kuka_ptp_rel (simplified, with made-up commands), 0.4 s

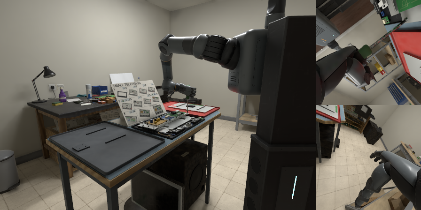R joints 83 120 -106 114 108 -29 -12, 470 -514 183, 0 0 -100, 98 21 0, 96, tips 17 -26 116, 31 121 114, 6 122 115, -20 122 111. L joints 92 64 -129 71 -149 -77 140, 581 196 180, 60 -79 -14, 80 58 15, 0, tips 23 -36 94, 25 -44 67, 6 -39 66, -13 -39 61. Torso joints 730. Base. Camera -683 453 370, 98 2 -22, 1 -100 -1

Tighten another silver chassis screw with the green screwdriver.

R: PTP_REL {A1 -0.01, A2 -0.19, A3 -0.01, A4 -0.13, A5 -0.03, A6 0.01, A7 0.08}
L: PTP_REL {A1 2.08, A2 5.72, A3 -1.05, A4 8.06, A5 5.73, A6 11.92, A7 -1.69}
L: SET_middle({middle_x 0.0, middle_y -4.4, middle_z 4.5})
L: SET_ring({ring_x 0.1, ring_y 7.2, ring_z -4.4})
